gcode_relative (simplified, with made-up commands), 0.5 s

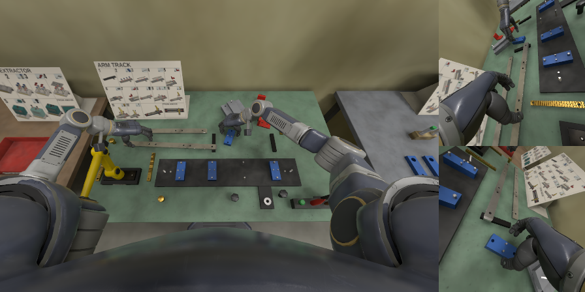R 537 -54 59, -1 0 -100, 30 95 -1, 62, tips 15 8 124, 24 85 125, 6 85 126, -10 40 66, -22 39 60. L 444 352 132, 0 0 -100, -50 87 0, 62, tips 15 -8 124, 24 -85 125, 7 -85 125, -10 -40 66, -21 -39 59. Base. Head 0 62. Camera 99 3 745, 47 0 -88, 0 -100 0

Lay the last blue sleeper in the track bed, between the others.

T1 G91 G1 X0.0 Y-0.2 Z-3.8 A0.0 B0.0 C0.0 S61.8
T2 G91 G1 X-0.3 Y-0.3 Z0.3 A0.0 B0.0 C0.0 S62.4
